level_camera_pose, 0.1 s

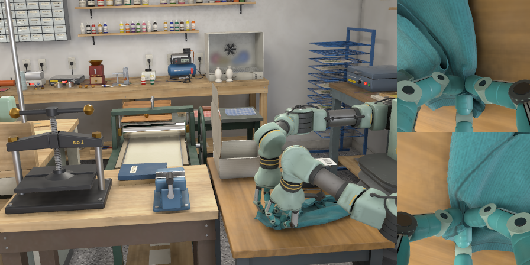R 200 609 1240, 0 100 0, -2 0 -100, 2, tips 0 -10 143, 8 4 142, -7 3 141. L 224 604 1153, -8 93 36, 47 36 -81, 2, tips 0 10 143, 7 -4 142, -8 -4 143. Base. Camera 622, -1 27 96, 100 3 0
R550652560500600500498500400002t500500500i500500500m500500500 L556651538492593536547536419002t500500500i500500500m500500500 B500500500

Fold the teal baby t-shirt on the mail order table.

R550653560500600498498498400014t500519489i476487482m523488482 L556651538492593536547535419018t500480487i476514480m527514478
